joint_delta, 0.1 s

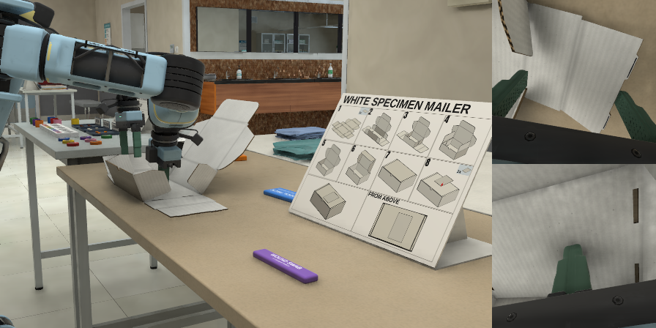R joints 104 24 -100 96 80 -67 79, 476 -42 15, 1 17 -99, -7 -98 -17, 0. L joints 124 43 -117 103 -84 64 -128, 495 212 74, 0 -10 -100, 7 99 -10, 110. Torso joints 426. Base. Camera -137 -1355 331, 54 82 -17, 83 -55 0

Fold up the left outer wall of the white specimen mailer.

R492497496491494508496500 L507503514503520507495499 B500500500
